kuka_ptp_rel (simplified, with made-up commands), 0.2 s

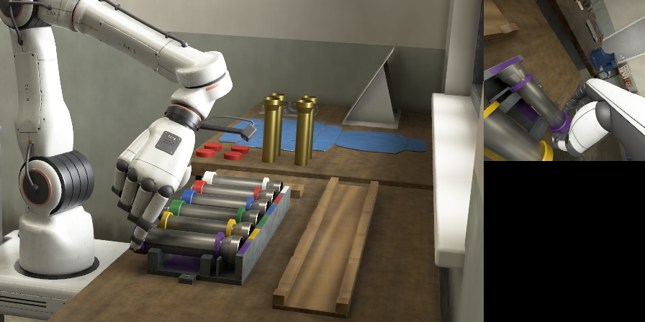R joints 15 -17 128 -65 97 47, 313 -192 52, -35 9 -93, 1 -99 -10, 30, tips 22 32 177, 22 101 178, 9 64 89, -14 61 79, -31 60 72. Torso joints 342. Camera 750 -1450 495, -20 95 -23, 97 22 5

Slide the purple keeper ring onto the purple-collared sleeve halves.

PTP_REL {A1 -0.05, A2 0.49, A3 -0.45, A4 0.01, A5 -0.01, A6 0.07}
GRIP(14.7)
